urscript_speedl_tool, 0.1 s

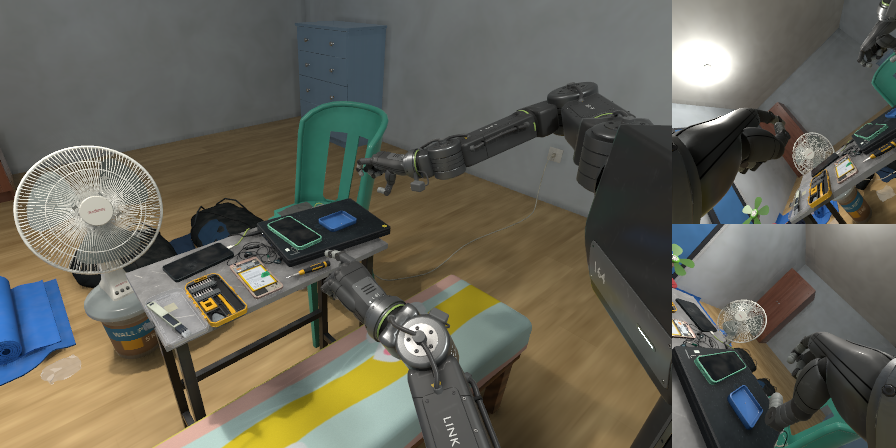R 77 410 897, -43 84 34, -74 -54 40, 29, tips 12 10 91, 13 68 92, 5 37 62, -8 33 55, -18 32 50. L -2 422 528, -50 60 62, 38 80 -46, 0, tips 27 -66 79, 24 -92 102, 5 -34 54, -8 -31 50, -19 -32 46. Camera 602, 0 50 87, 100 0 0

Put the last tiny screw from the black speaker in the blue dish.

speedl(in_tool([0.024, -0.049, -0.058, -0.36, -0.18, 0.50]), a=5) # right
rq_move(162) # right
set_thumb([0.000, 0.000, 0.000]) # right
set_index([0.000, 0.000, 0.000]) # right
set_middle([0.000, 0.000, 0.000]) # right
set_ring([0.000, 0.000, 0.000]) # right
set_little([0.000, 0.000, 0.000]) # right
speedl(in_tool([0.000, 0.000, 0.000, 0.00, 0.00, 0.00]), a=5) # left
rq_move(255) # left
set_thumb([0.000, 0.000, 0.000]) # left
set_index([0.000, 0.000, 0.000]) # left
set_middle([0.000, 0.000, 0.000]) # left
set_ring([0.000, 0.000, 0.000]) # left
set_little([0.000, 0.000, 0.000]) # left
